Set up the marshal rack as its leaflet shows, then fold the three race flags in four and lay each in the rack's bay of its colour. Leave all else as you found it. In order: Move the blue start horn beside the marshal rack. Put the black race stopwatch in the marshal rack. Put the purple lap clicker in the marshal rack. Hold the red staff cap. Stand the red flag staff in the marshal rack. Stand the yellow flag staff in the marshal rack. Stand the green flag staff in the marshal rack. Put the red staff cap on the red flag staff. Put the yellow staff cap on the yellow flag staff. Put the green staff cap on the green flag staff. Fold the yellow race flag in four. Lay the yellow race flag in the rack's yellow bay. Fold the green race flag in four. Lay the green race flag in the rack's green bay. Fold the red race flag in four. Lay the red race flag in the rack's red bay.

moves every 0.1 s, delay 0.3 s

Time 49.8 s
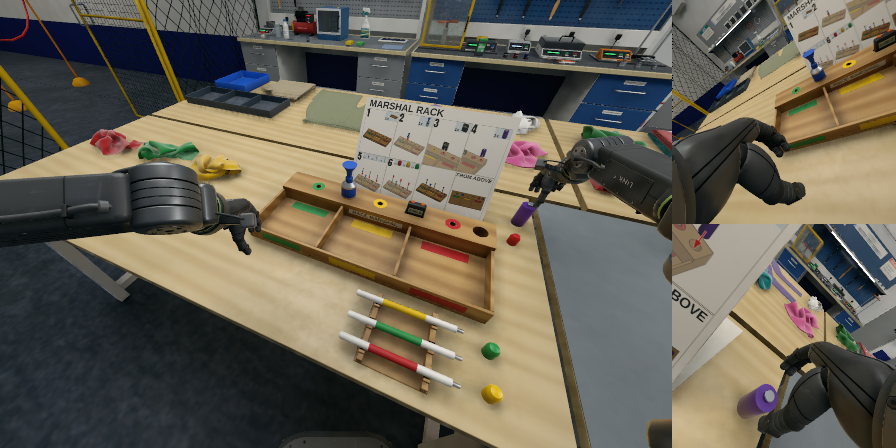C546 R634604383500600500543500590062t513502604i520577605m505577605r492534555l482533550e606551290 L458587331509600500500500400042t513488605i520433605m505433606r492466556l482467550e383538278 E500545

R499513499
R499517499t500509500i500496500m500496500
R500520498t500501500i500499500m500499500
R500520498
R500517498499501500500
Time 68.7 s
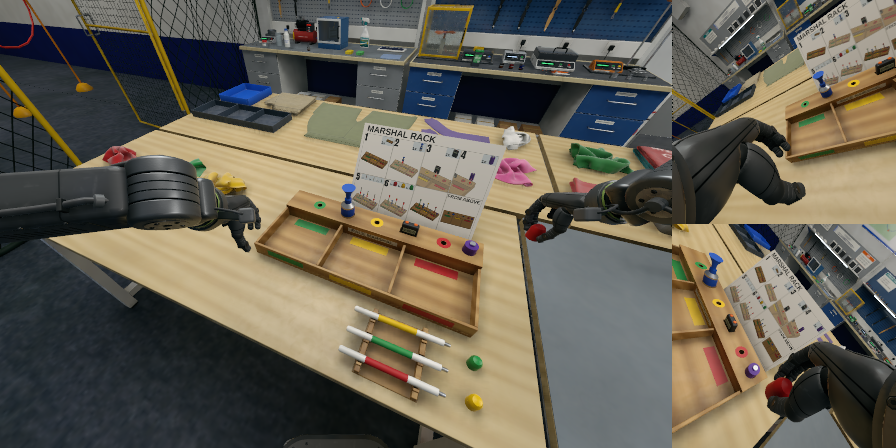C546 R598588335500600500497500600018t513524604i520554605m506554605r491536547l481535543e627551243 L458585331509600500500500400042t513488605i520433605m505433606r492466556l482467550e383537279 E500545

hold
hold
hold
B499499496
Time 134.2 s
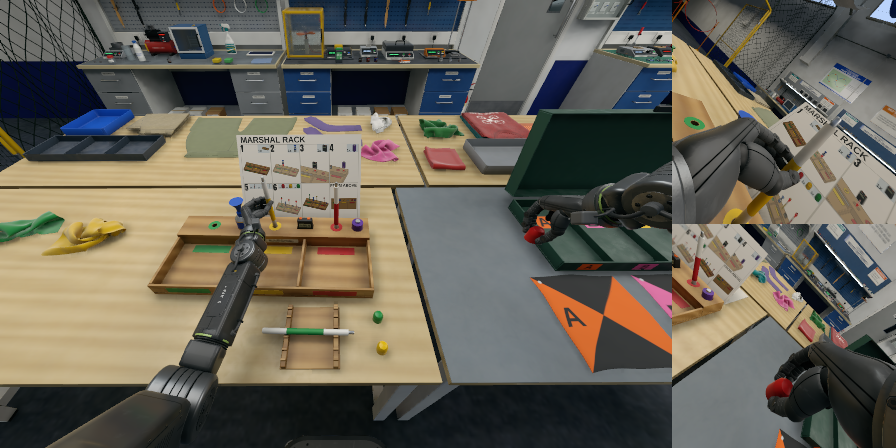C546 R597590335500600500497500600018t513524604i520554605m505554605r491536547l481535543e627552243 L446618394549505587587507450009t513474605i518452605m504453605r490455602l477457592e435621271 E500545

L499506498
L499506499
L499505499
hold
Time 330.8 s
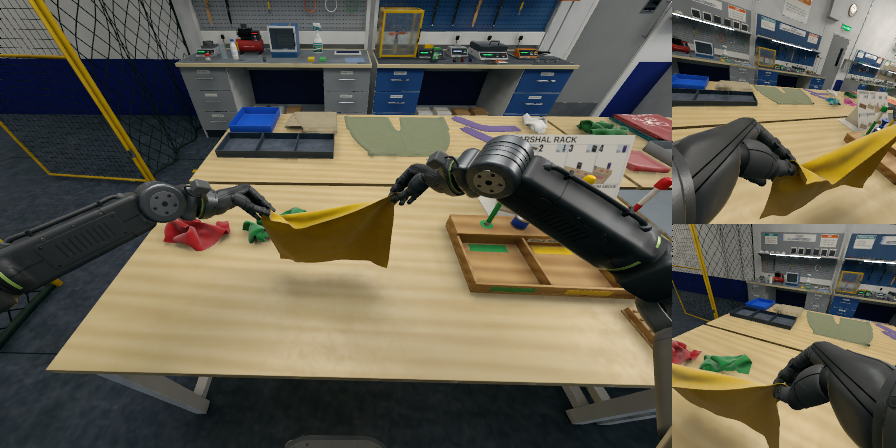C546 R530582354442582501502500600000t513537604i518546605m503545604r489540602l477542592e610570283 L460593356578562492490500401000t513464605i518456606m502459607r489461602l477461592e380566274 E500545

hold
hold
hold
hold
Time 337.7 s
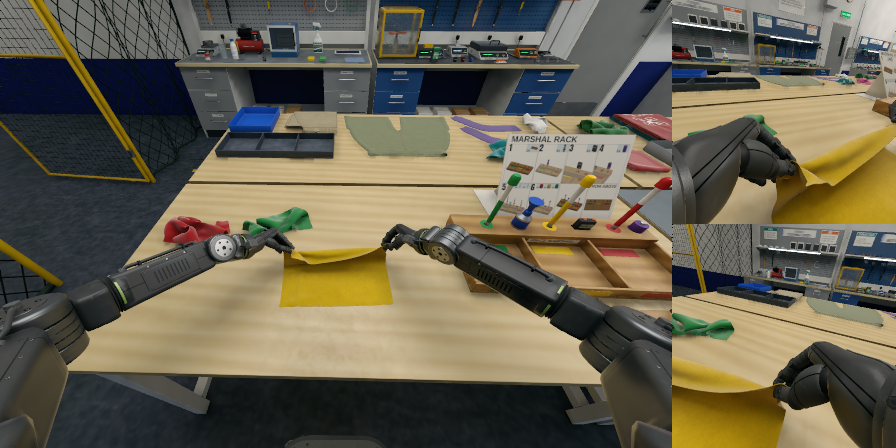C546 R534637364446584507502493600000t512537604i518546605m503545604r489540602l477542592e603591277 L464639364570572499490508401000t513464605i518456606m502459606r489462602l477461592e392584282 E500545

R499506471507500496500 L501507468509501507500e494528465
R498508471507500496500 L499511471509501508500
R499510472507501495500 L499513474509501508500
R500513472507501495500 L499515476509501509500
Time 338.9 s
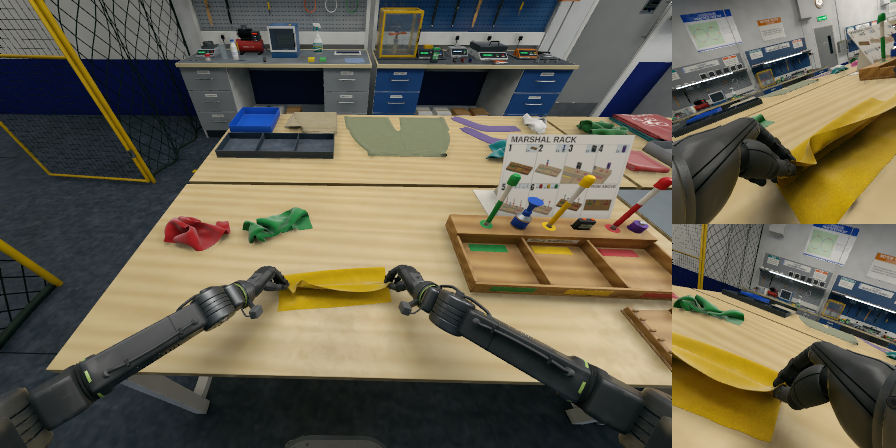C546 R534649339461587529502470595000t512537604i518546605m503545604r489540602l477542592e606604254 L463651341545586522483533407000t513464605i518456606m502459606r489462602l477461592e391604255 E500545

hold
hold
R500500499
hold
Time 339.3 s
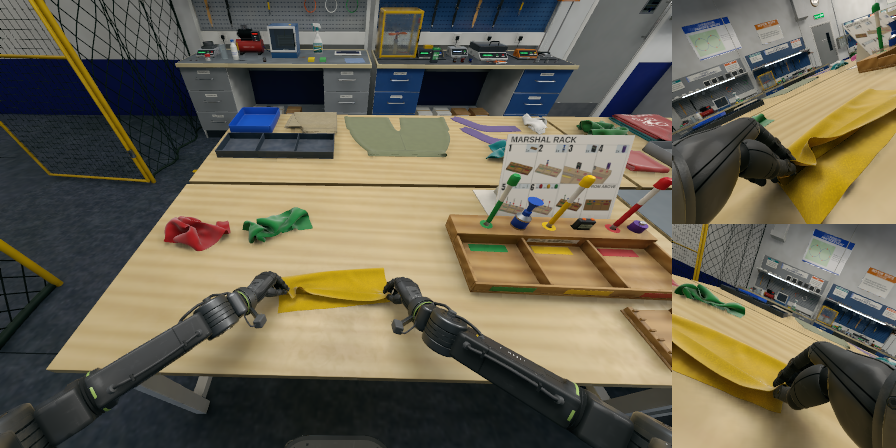C545 R534653336466588533502466594000t512537604i518546605m503545604r489540602l477542592e603608250 L463652340543587524482534408000t513464605i518456606m502459606r489462602l477461592e392605253 E500545

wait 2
L500498497501501500500
L499496494501502501500
L499494490501503502500
L499494488501504503500
L499495486501505503500
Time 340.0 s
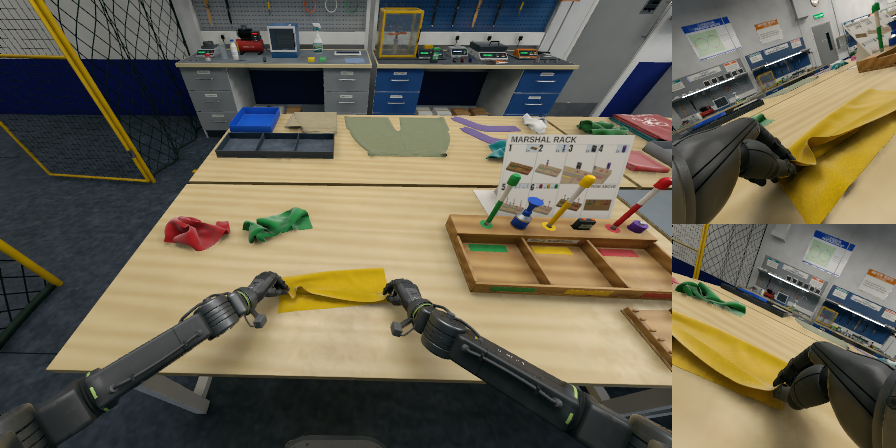C546 R533653336466588533501466594000t512537604i518546605m503545604r489540602l477542592e603608250 L463652340543587524482534408000t513464605i518456606m502459606r489462602l477461592e391605253 E500545

L500497485501505504500
L501499484501505504500
L501501484501504505500
L501504486501504504500
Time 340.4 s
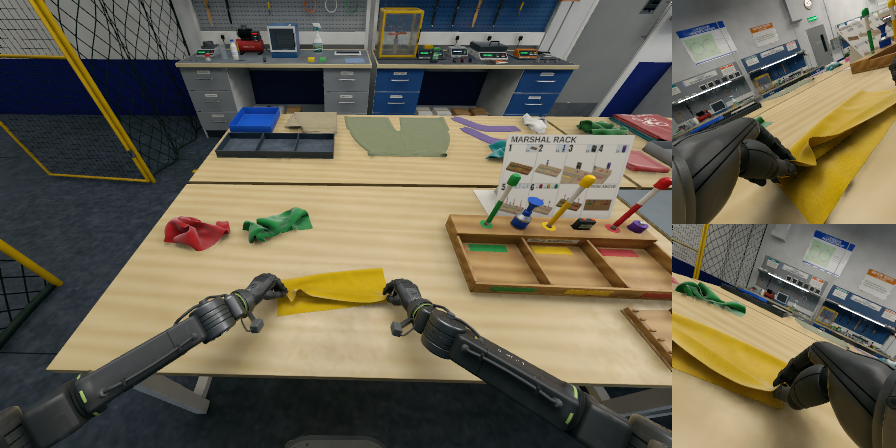C546 R533653336466588533501466594000t512537604i518546605m503545604r489540602l477542592e603608250 L462650337541588523477535409000t513464605i518456606m502459606r489462602l477461592e389602252 E500545

L501504490501503503500
L501503494
hold
L500501498500500501500
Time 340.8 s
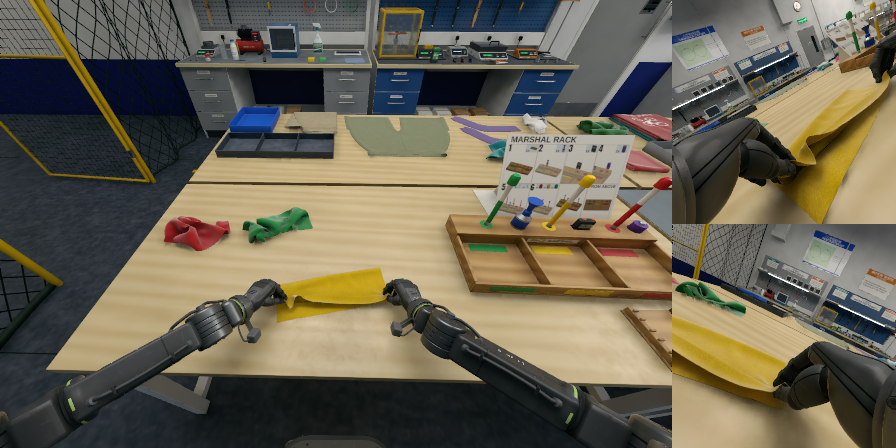C546 R533653336466588533501466594000t512537604i518546605m503545604r489540602l477542592e603608250 L463651332538590522471534411000t513463605i518456606m502459606r489462602l477461592e387602250 E500545

hold
hold
hold
L500499499
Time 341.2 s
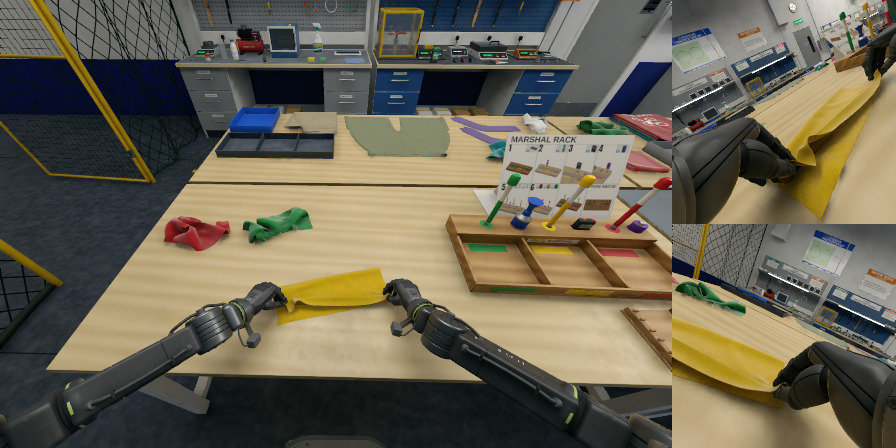C546 R533653336466588533501466594000t512537604i518546605m503545604r489540602l477542592e603608250 L463652331537590522470534411000t513463605i518456606m502459606r489462602l477461592e388602250 E500545

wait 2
R500496500500502500500 L500495501500501499500
R501493501500503501500 L501491502499502497500
R500488503500505502500 L501486504498502495500
R500484504500506502500 L501482504497503493500
R499482505500507503500 L501479503497503492500
R499481506500507503500 L501477502497504492500
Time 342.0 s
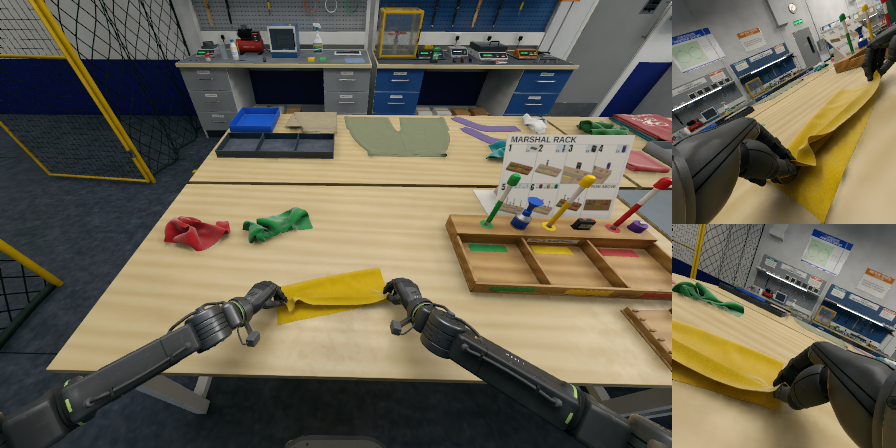C546 R534651337467588534504466594000t512537604i518546605m503545604r489540602l477542592e603608250 L463650332539590521469534411000t513463605i518456606m502460606r489462602l477461592e386600251 E500545

R499481506501507503500 L501476501497503491500
R500482506501506503500 L501477499497503492500
R500484506501505502500 L501480498498503493500
R500488505500504502500e499500507 L500484497498502494500
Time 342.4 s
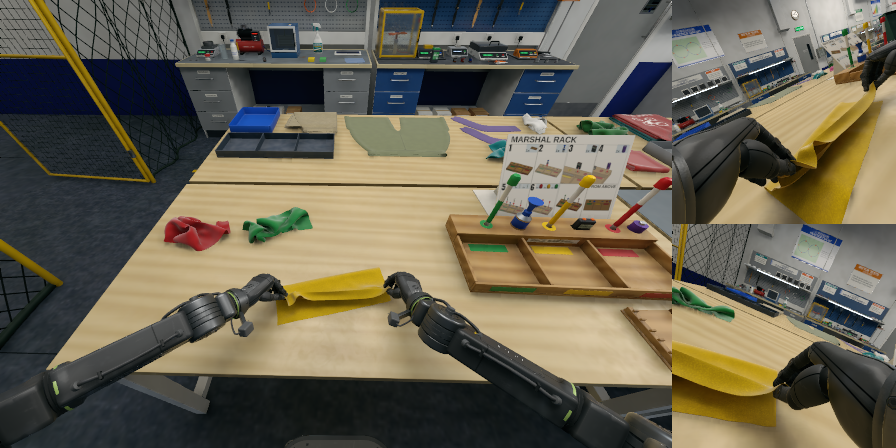C546 R533646339466587536512466593000t512537604i518546605m503545604r489540602l477542592e602609251 L464643333547587516469534411000t513463605i518456606m502460606r489462602l477461592e383594255 E500545

R500492503e499499506
Re500499504
R500498500
hold
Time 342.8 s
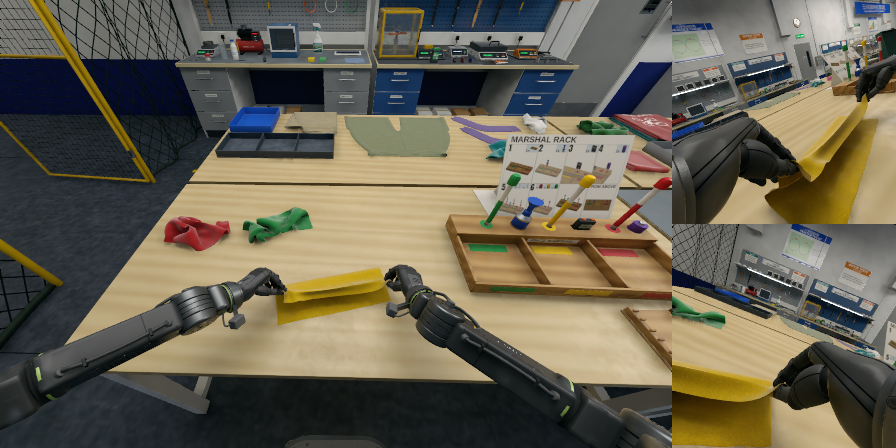C546 R533641341466586538518466592000t512537604i518546605m503545604r489540602l477542592e601609253 L464638332554583513469534411000t513463605i518456606m502459606r489462602l477460592e381589256 E500545

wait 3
R500502497501499499500 L500502495501500501500
R500505495501498499500 L500505491501500503500
R500509492500496498500 L500509486502499505500
R500512491500494498500 L499512483503498506500
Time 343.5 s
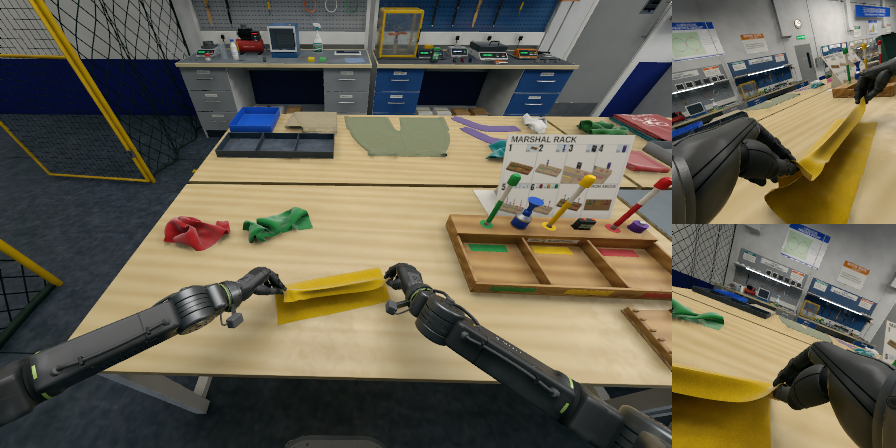C546 R533641341466586538518466592000t512537604i518546605m503545604r489540602l477542592e601609253 L464637332554583513470534411000t513463605i518456606m502459606r489462602l477461592e381589256 E500545

R500515491500493497500 L499514482503497507500
R499517491500493497500 L500515483503497507500
R499519491500493497500 L500517486502497507500
R499519492500494497500 L501519487502498507500
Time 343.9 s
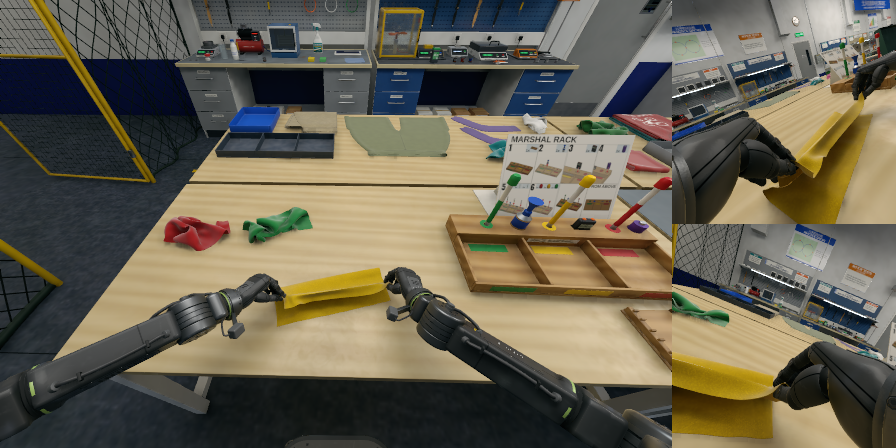C546 R533645339466587536512466593000t512537604i518546605m503545604r489540602l477542592e602608251 L463641328549586516469534411000t513463605i518456606m502459606r489462602l477461592e381593251 E500545

R500517493500495498500 L501520489502498507500
R500512495500496498500 L501520490502498506500
R501507497 L501517493502498505500
L501513495501498504500
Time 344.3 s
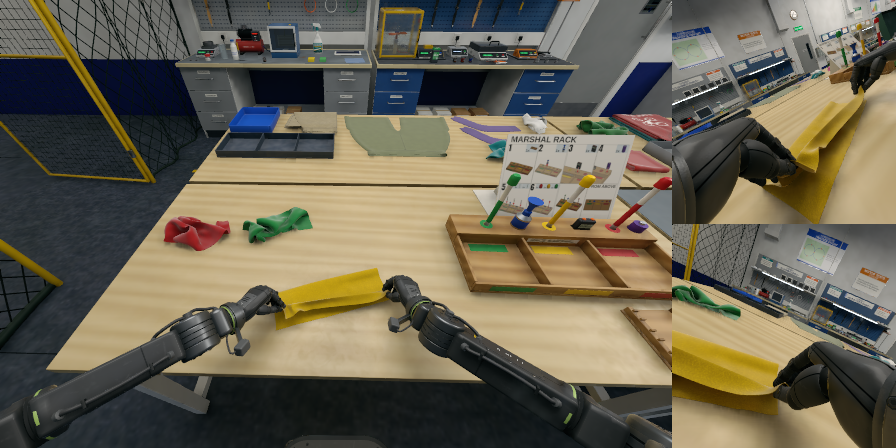C546 R533651336467588534504465594000t512537604i518546605m503545604r489540602l477542592e602609250 L463647324542589519469534411000t513463605i518456606m502459606r489462602l477461592e384598246 E500545

L501508497501499503500
hold
hold
hold
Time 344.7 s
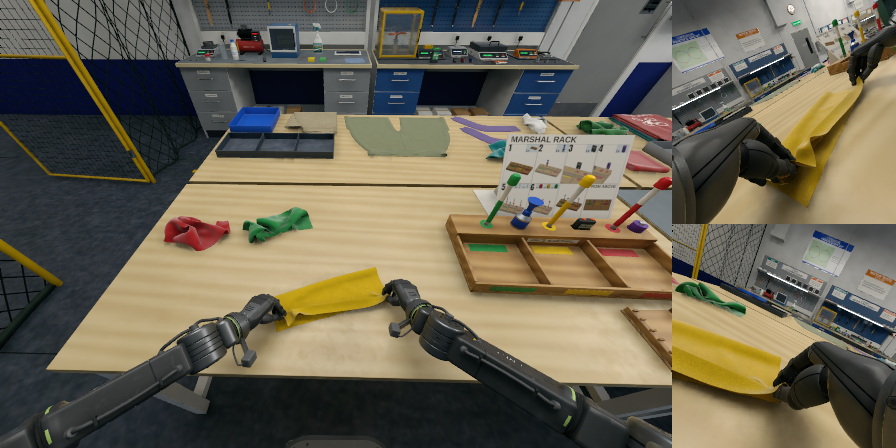C545 R533653336467588533502465594000t512537604i518546605m503545604r489540602l477542592e602609250 L464652322537590521469534411000t513463605i518456606m502459606r489462602l477461592e386602243 E500545

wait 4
Rt501508497i499494498r500501500l500501500 Lt501488495i499507497m501504497r500499500l500498500
Rt501500499i500499499m500502500r500506500l499504500 L499500499t501497498i499501499m501498499r500494501l499494500
Rt500492501i500505500m500506501r500509500l499510500 Lt500507499i499494499m501491499r499486502l499489500
Rt500490501i500507500m500508501r500511500l500511500 Lt500511500i500489501m501488500r500490500l499487500
Rt500490501r500507500 Lt500512499i500491499m501489499r501493499l500491500
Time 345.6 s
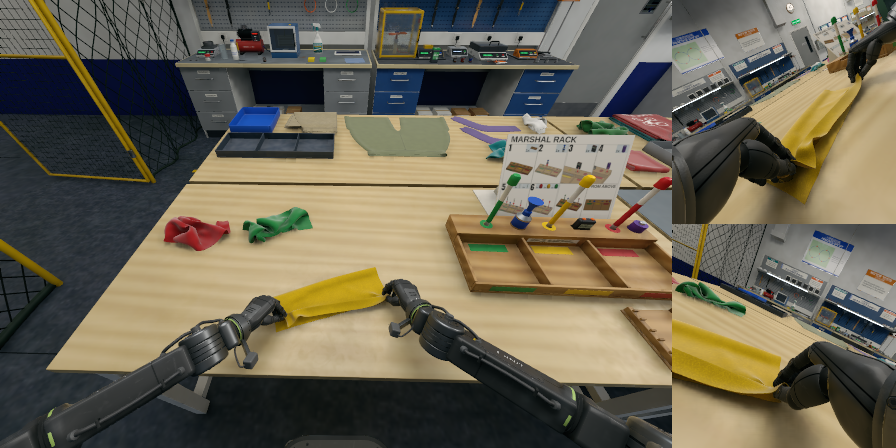C545 R533653336467588533502465594000t512536604i518546605m503546604r489543602l476544592e602609250 L463652322537591522469534411000t513463605i518455606m503458606r489458602l476457592e386602243 E500545

Rt500494500r500505500l501505500 Lt500507500i500495500m500494500r501496499l500495500
Rt500498500 Lt500502500i500500499m500499500l501498500
hold
hold
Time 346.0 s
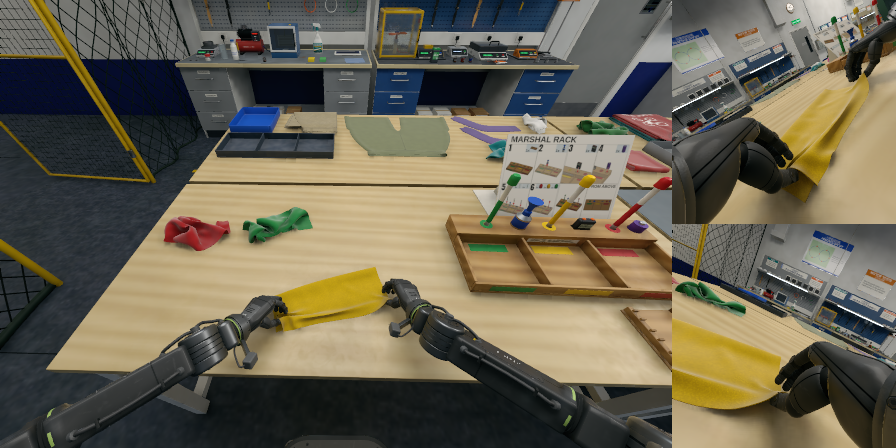C545 R533653336467588533502465594014t512526604i518553605m503553605r489552602l477553592e602609250 L463652322537591522469534411015t513474604i518446605m503447605r490449602l476447592e386602242 E500545

R501500500
R502499499t500498500i500502500m500502500r500502500l500502500 L498499499t500502500i500498500m500498500r500498500l500497500
R504498499 L494498497
R509497498 L488497496
R515496496 L482496494
R520493495499499501500t500495500i500505500m500505500r500505500l500505500e518481498 L480494495500502501500t500505500i500495500m500495500r500495500l500495500
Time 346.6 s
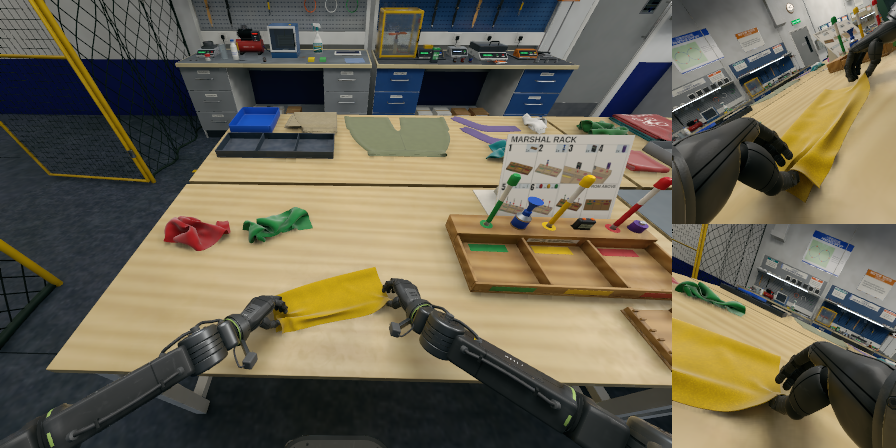C546 R533653336467588533502465594017t512525605i518554605m503554605r489554602l477556592e603608250 L463652322537591522469534411017t513475604i518446605m503446605r490446602l476444592e386601242 E500545

R523490494497497501500t500489500i500510500m500510500r500509500l500510500 L483493496499506503500t500510500i500490500m500489500r500491500l500490500
R524484496495494502500i500510500m500510500r500510500l500510500 L488490499498510505500t500510500i500490500r500490500l500490500
R523476500492491503500r500507500 L492486501496514508500r500493500
R523466501490489504500 L493480503496517509500
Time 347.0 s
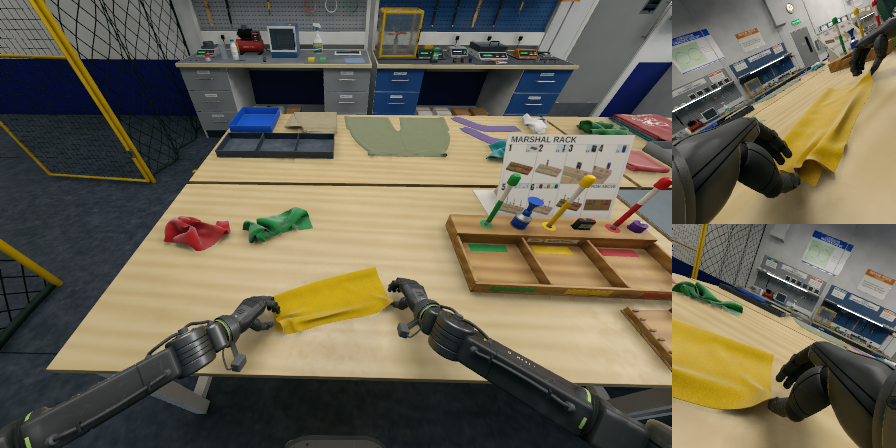C545 R539651335466588532501466594026t512520605i518559605m503559605r489559602l477561592e607604249 L457651321536591521467533412026t513480605i518441605m503441606r490441602l476438592e382596242 E500545

R524456500489488504500l500501500 L493475504495518510500
R523453497490489504500 L492469506495518510500
R520456496492491504500 L493464508495518510500
R513466496494494503500 L495464507495517509500
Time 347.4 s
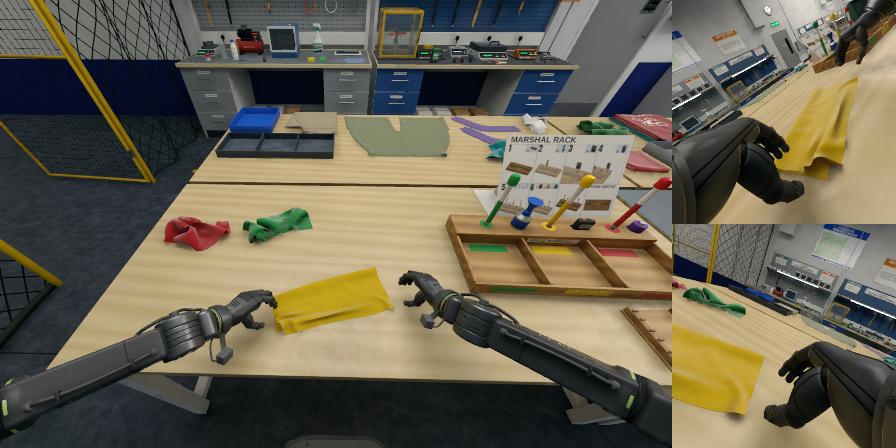C546 R545642334460590520492475597040t512513605i518565605m503566605r489566602l477567592e617588253 L455646321531594512450526418039t513487605i518434605m503434606r490434602l476432592e376583252 E500545

L498469505496515507500
R503490499 L501478502497511505500
hold
hold
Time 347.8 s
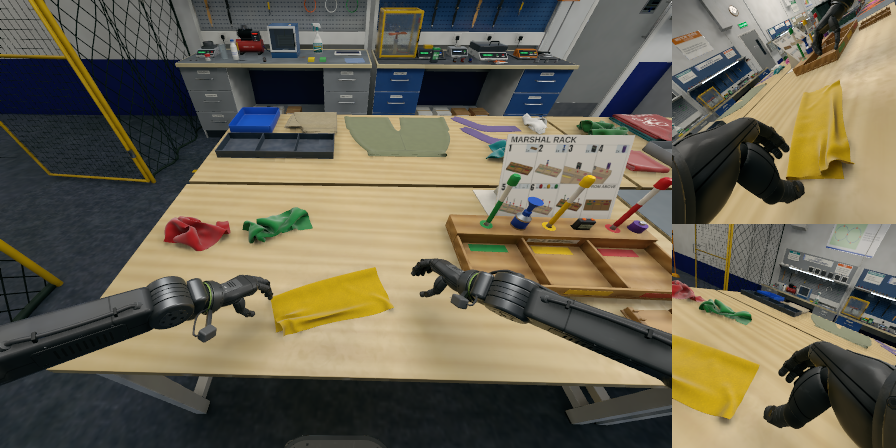C546 R550630333456589510485482597040t512513605i518566605m503566605r489566602l477568592e622574254 L453636323522598502433516427040t513487605i518434605m503434606r490434602l476432592e374572259 E500545

hold
hold
hold
hold
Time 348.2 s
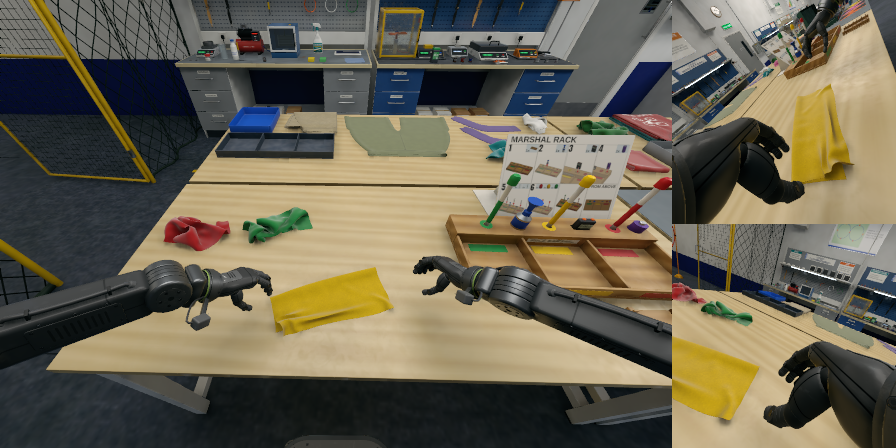C546 R551630333456589509485483597040t512513605i518566605m503566605r489566602l477568592e623573254 L453633323519598499429514431040t513487605i518434605m503434606r490434602l476432592e375570261 E500545

hold
L511501503501502501500t500502500i500498500m500498500r500498500l501498500e505503512
L525502508501505502500
L542505513501509504500t500502500r500498500
R500500499 L554507516501513506500
L562509516502516507500
L564511515502517507500
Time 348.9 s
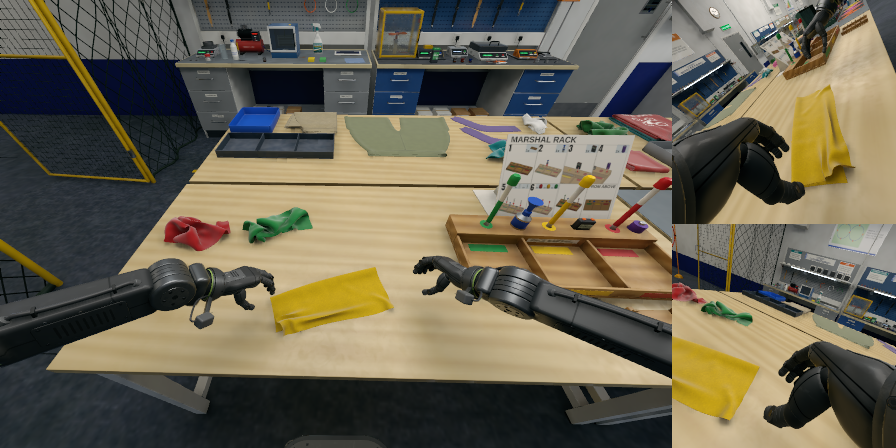C545 R551630333456589509485483597040t512513605i518566605m503566605r489566602l477568592e623573255 L457633325518598500427513433043t512488605i518433605m503433606r490433602l477430592e377573267 E500545

L562513515503518508500
L556516514503519508500
L547517512503519508500
L538517509503518507500e541505532
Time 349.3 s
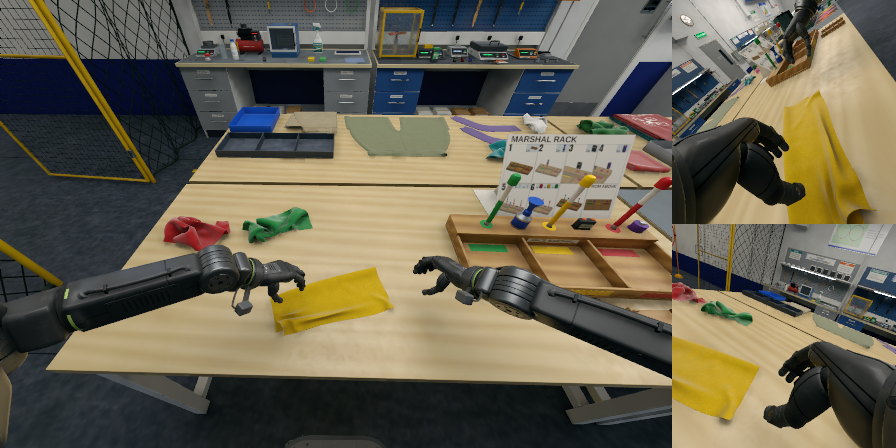C546 R551630333456589509485483597040t512513605i518566605m503566605r489566602l477568592e623573254 L478637330510600498415507449043t512489605i518433605m503432606r490432602l477430592e390580283 E500545

L529517506502513505500
L522518504
L516520502
L511520501
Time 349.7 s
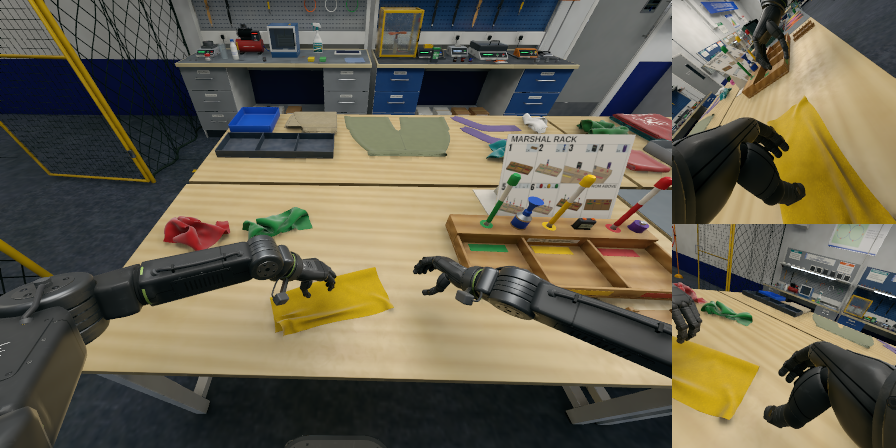C546 R551630333456589509485483597040t512513605i518566605m503566605r489566602l477568592e622573254 L491643334501600499406501467043t512489605i518433605m503432606r490432602l477430592e404583294 E500545

R499499499 L506518501501500500500
L502514500
L500509500
hold
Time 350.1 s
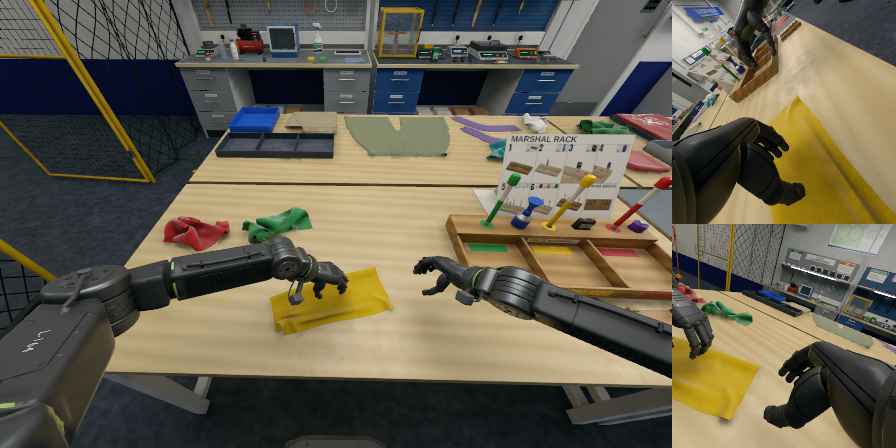C546 R551630333456589509485483597040t512513605i518566605m503566605r489566602l477568592e623573254 L496650335500600500405500469043t512489605i518433605m503432606r490432602l477430592e410587296 E500545

hold
hold
hold
L499500499
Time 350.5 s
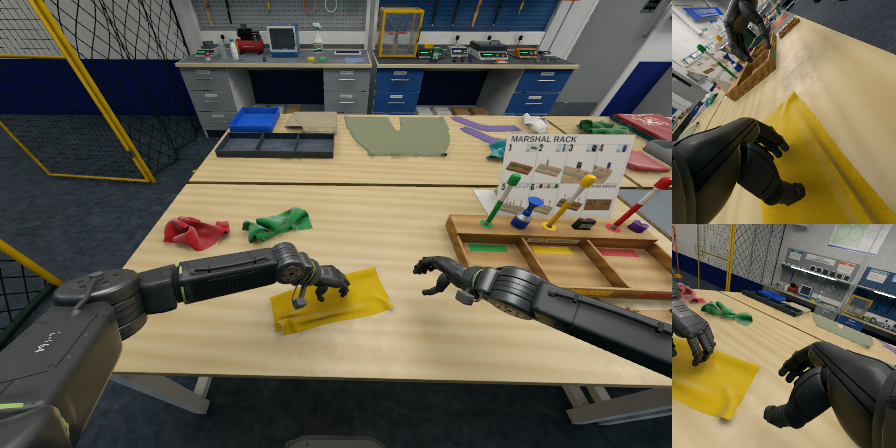C546 R551630333456589509485483597040t512513605i518566605m503566605r489566602l477568592e623573254 L496652335500600500405500469043t512489605i518433605m503432606r490432602l477430592e410588295 E500545

L499502499
L498504499
L498505499
L498505500
L498506500
L498506501
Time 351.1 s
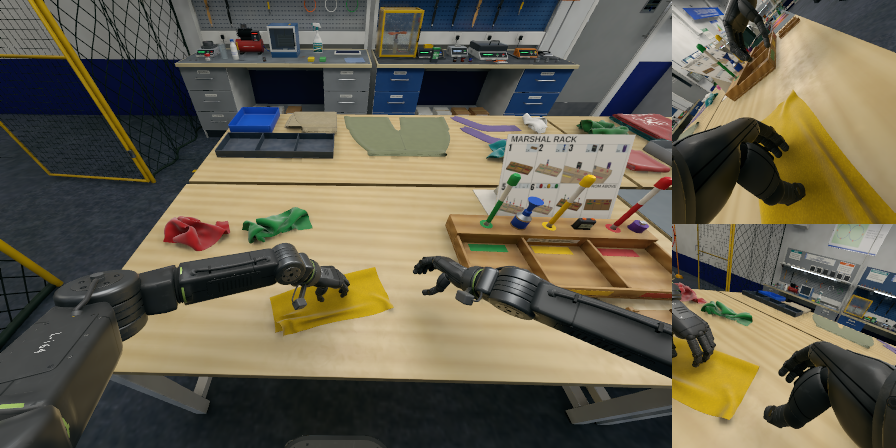C546 R551630333456589509485483597040t512513605i518566605m503566605r489566602l477568592e623573254 L496653335500600500405500469043t512489605i518433605m503432606r490432602l477430592e410588295 E500545

L498506501
L498505500
L499499499
hold
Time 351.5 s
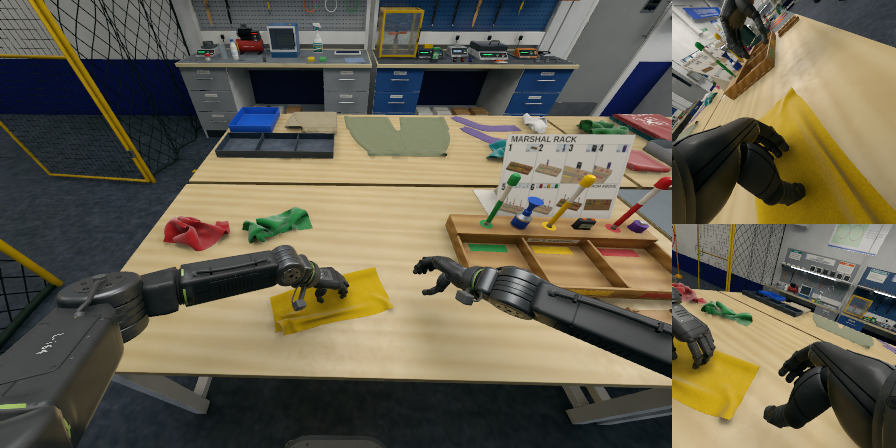C546 R551630333456589509485483597040t512513605i518566605m503566605r489566602l477568592e623573254 L495655336500600500405500469043t512489605i518433605m503433605r490432602l477430592e411589295 E500545

hold
hold
hold
hold
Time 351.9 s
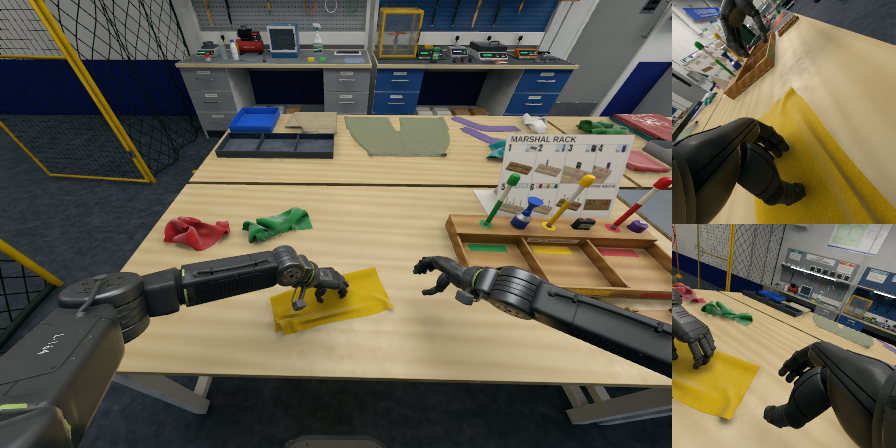C546 R551630333456589509485483597040t512513605i518566605m503566605r489566602l477568592e622573254 L495655336500600500405500469044t513489604i518433605m503433605r490432602l477430592e411589295 E500545

hold
L500500499
L500501499
L500502499
L499503499t500499500m500501500r500501500l500499500
Lt500495500i500502500r500505500l500505500
Lt501488499i500505500m500503500r500506500l500507500
L499502499t501481497i500509499m500505499
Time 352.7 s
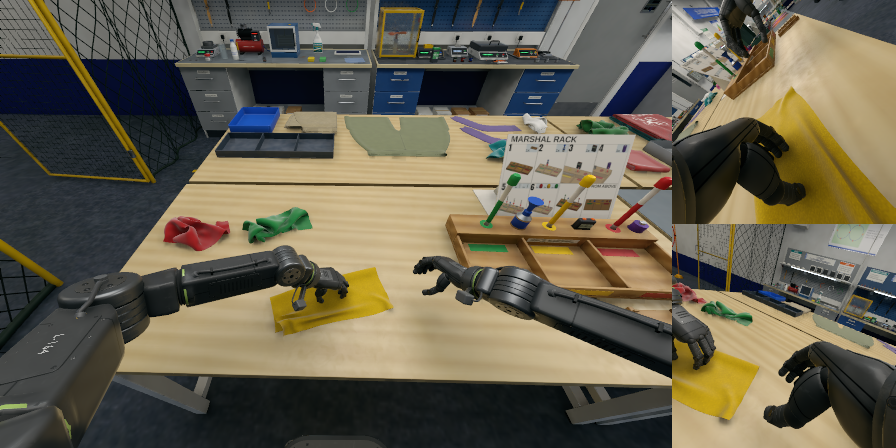C546 R551630333456589509485483597040t512513605i518566605m503566605r489566602l477568592e623573254 L496655336500600500405500469044t513489604i518433605m503433605r490432602l477430592e411589295 E500545

Lt501482497i500509499m500506499r500503500l500504500
Lt501486497i500509499m500506499r500504500l500504500
Lt500496499m500505500r500506500l500505500
Lt500501501i500503500r500506500l500505500
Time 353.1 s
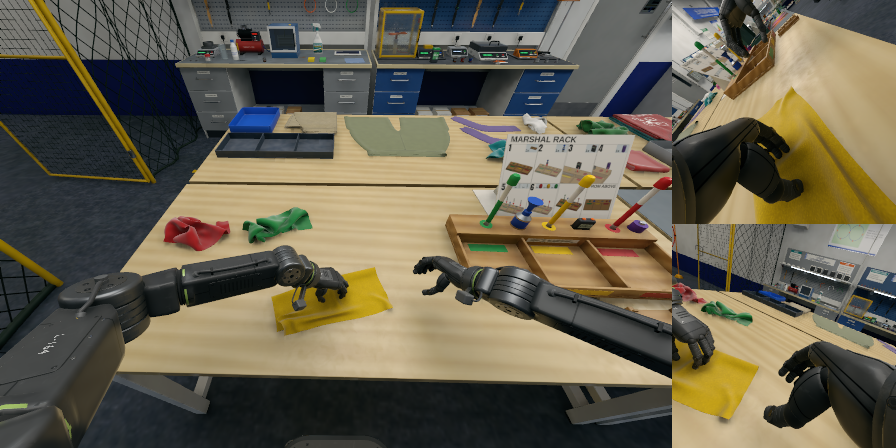C546 R551630333456589509485483597040t512513605i518566605m503566605r489566602l477568592e622573254 L496655336500600500405500469023t513474603i518439605m503437604r490438602l477437592e411589295 E500545

Lt499504502m500502501r500505500l500505500
L499502498t499505502r500504500
Lt500504501l500503500
Li500500501r500502500
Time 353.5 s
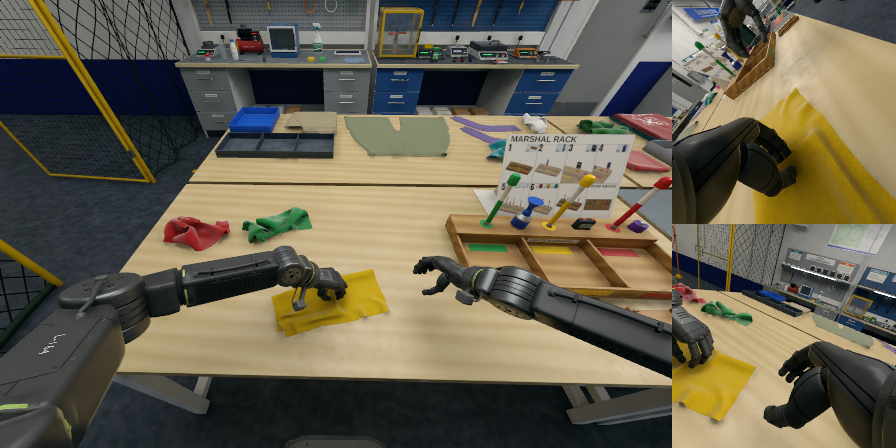C546 R551630333456589509485483597040t512513605i518566605m503566605r489566602l477568592e622573254 L496655336500600500405500469015t513471602i518444604m503442604r490445602l477443592e411589295 E500545

Lt500503501l500502500
Lt500503501i500499501l500500499
Lt500503501r500498500l500498500
Lt500504501r500496500l500496500
L498502499t500502501r500498500l500498500
Lt500501500i500499500r500502500l500502500
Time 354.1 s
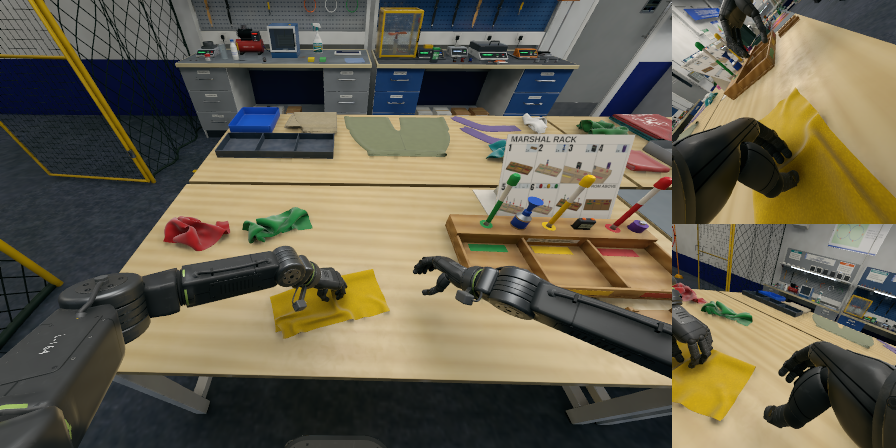C546 R551630333456589509485483597040t512513605i518566605m503566605r489566602l477568592e622573254 L496655336500600501405501469018t513474604i518444605m503443605r490447602l477445592e411589295 E500545

Lt500494498i500503499m500502499
Lt501487496i500507498m500504499r500503500l500503500
Lt501485495i500509498m500504499
hold
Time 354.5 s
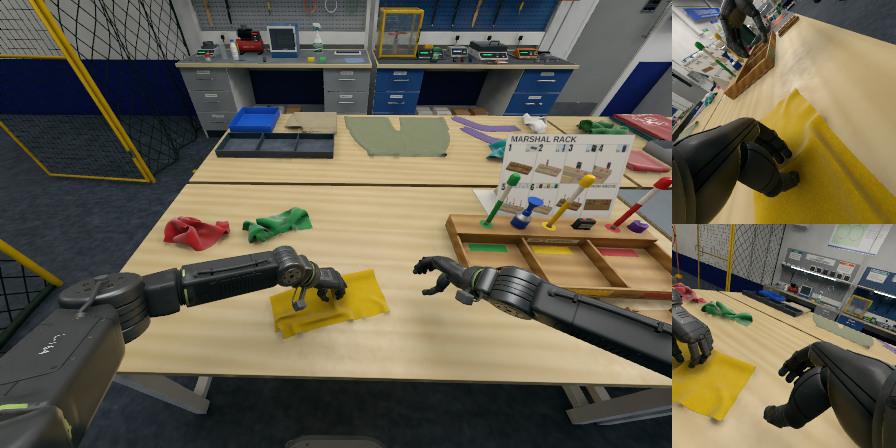C546 R551630333456589509485483597040t512513605i518566605m503566605r489566602l477568592e622573254 L496655336500600500405500469017t513474604i518444605m503443605r490447602l477445592e411589295 E500545

Lt501494498m500502500r500502500l500502500
L499502499t501495499i499504499m500502500
hold
Lt501494498i500505499m500502500r500502500l500502500
Lt500495498
Lt501494498i500505499m500502500r500502500
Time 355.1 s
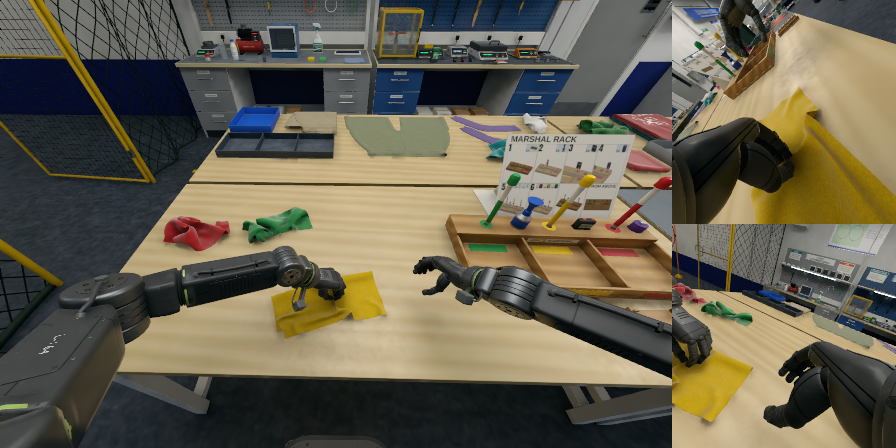C546 R551630333456589509485483597040t512513605i518566605m503566605r489566602l477568592e622573254 L496655336500600500405500469001t514463601i517450604m503448604r490450602l477448592e411589295 E500545

Lt501493497i500506498m500503499l500501500
Lr500502500
Lt501492497l500501500
hold
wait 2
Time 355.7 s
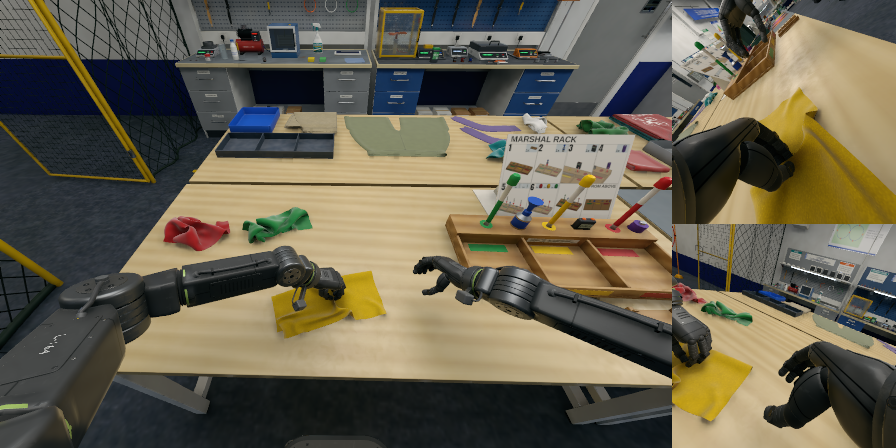C546 R551630333456589509485483597040t512513605i518566605m503566605r489566602l477568592e622573254 L496655336500600500405501469000t514463601i518451604m503449604r490451603l477451592e411589295 E500545

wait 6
L499501498
L499500498
L499498498
L499495499i499506498
L499491499
L499487499i499507498m500503500l500501500
L499484499t501492497r500501499
L499482500
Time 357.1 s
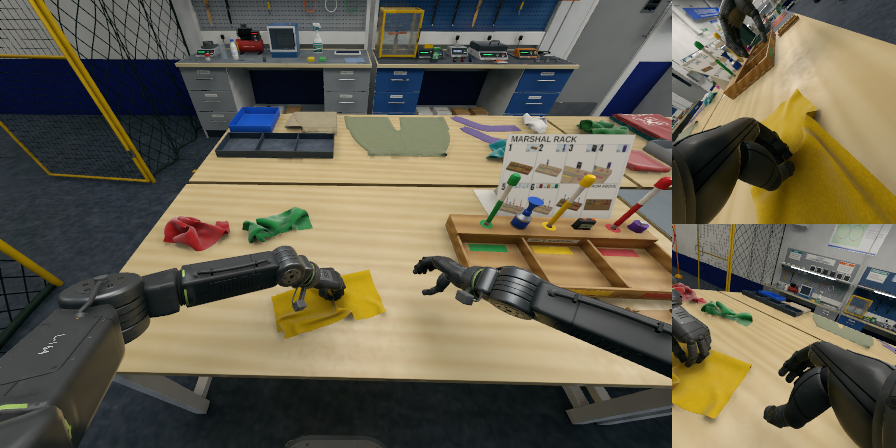C546 R551630333456589509485483597040t512513605i518566605m503566605r489566602l477568592e623573254 L495654336500600500405500469000t514463601i517451604m503449604r490452603l477451592e411589295 E500545

L499479500t501491497r500502500
L499477500i500508498m500503499l500501500
L499474499t501490496
L500472499i500509497m501504499r500502500
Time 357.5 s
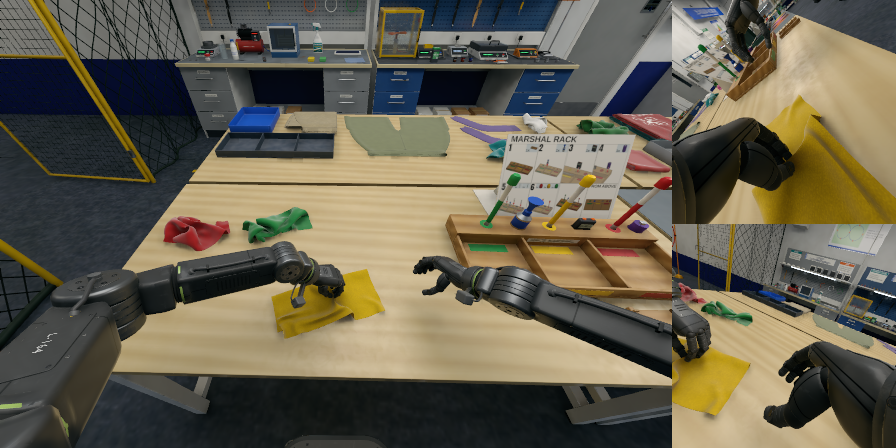C546 R551630333456589509485483597040t512513605i518566605m503566605r489566602l477568592e623573254 L495650336500600500405500469000t513463602i517451604m503450605r490452602l476452592e409587295 E500545

L500475499l500501500
L500479499
L499486499t501489496r500502499
Lt501489495i499509497
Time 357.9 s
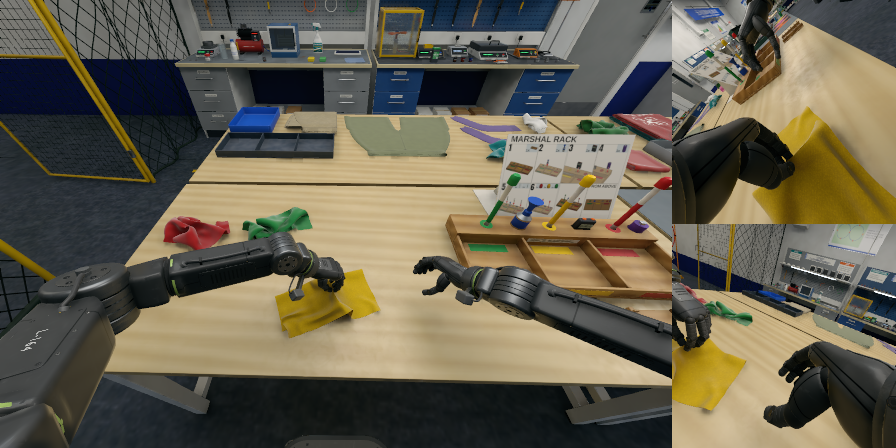C546 R551630333456589509485483597040t512513605i518566605m503566605r489566602l477568592e623573254 L495641336500600501405500469000t514463602i518451605m504451605r489454603l476453592e408583296 E500545

Lm500504498l501501500
hold
hold
hold
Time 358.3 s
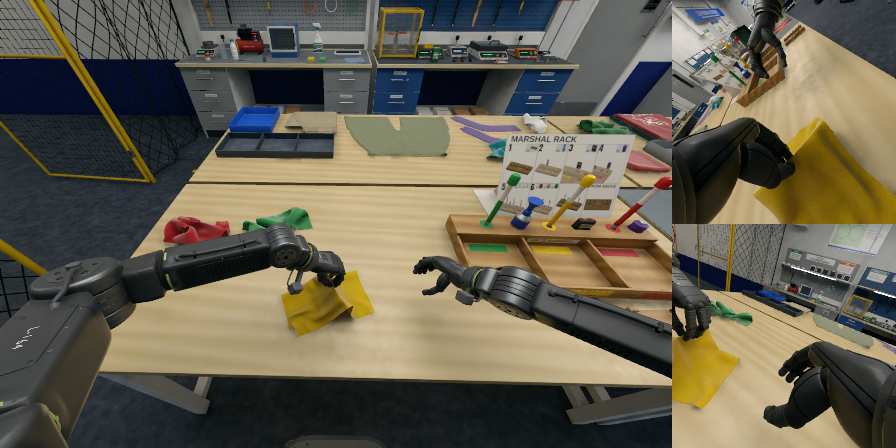C546 R551630333456589509485483597040t512513605i518566605m503566605r489566602l477568592e623573254 L495638336500600500405500469000t514463602i518451605m504451605r489455602l476453592e407582297 E500545

hold
L500494499
L500488500500501500500
L500480500500503500500
L499474500500504500500
L500469500500505500500
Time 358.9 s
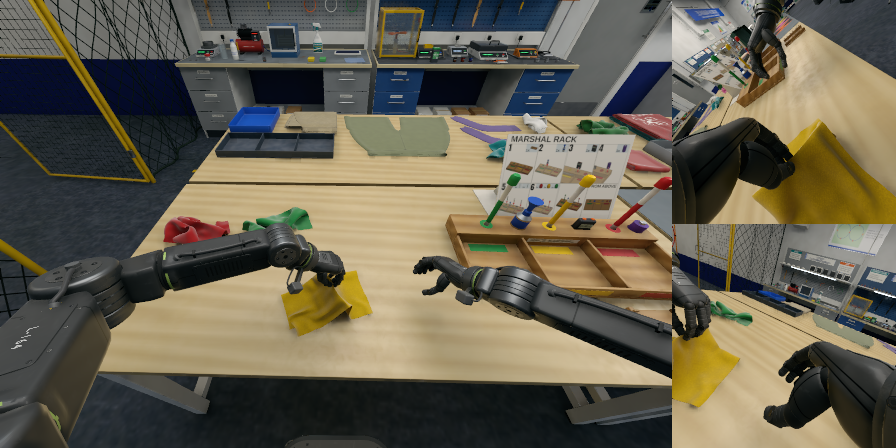C546 R551630333456589509485483597040t512513605i518566605m503566605r489566602l477568592e623573254 L495636336500600500405500469000t514463602i517451605m504451605r489455602l477454592e407581297 E500545

L500467501500505500500e500482507
L501467502500505500500
L500468502500505500500
L500467502500508500500
